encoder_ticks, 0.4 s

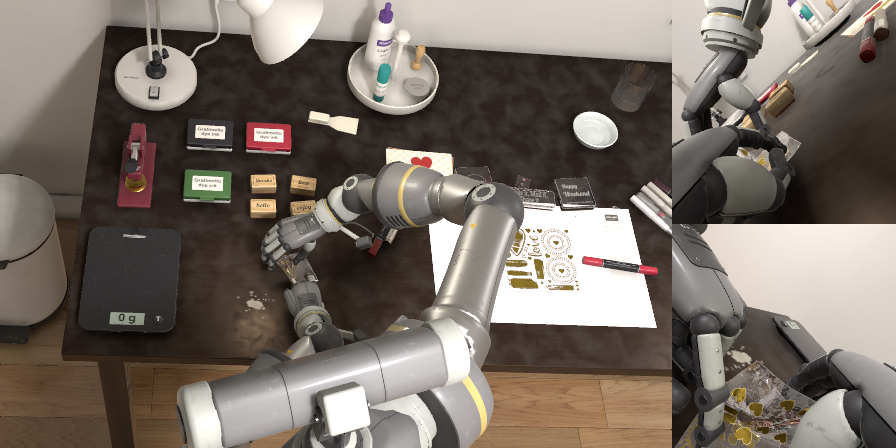R joints 111 72 -126 84 -11 45 68, 581 -355 784, 12 27 -96, 38 88 29, 42, tips 13 12 105, 18 67 105, 3 67 105, -10 67 102, -23 69 92. L joints 62 -17 -87 74 -13 -62 66, 501 -335 752, 28 -20 -94, -77 54 -34, 0, tips 27 -65 80, 25 -92 102, 5 -33 54, -8 -32 50, -18 -32 46. Torso joints 167. Camera -20 426 2360, 31 -48 -82, -72 -68 12
3312,2872,616,2998,1925,2554,2825,42,13,12,105,18,67,105,3,67,105,-10,67,102,-23,69,92,2750,1855,1054,2895,1898,1343,2799,0,27,-65,80,25,-92,102,5,-33,54,-8,-32,50,-18,-32,46,167

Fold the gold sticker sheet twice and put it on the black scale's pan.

3303,2871,621,2990,1937,2562,2814,42,13,12,105,18,67,105,3,66,105,-11,68,102,-23,70,92,2747,1855,1053,2886,1893,1352,2803,0,27,-66,79,25,-92,102,4,-33,54,-8,-32,49,-19,-31,46,167
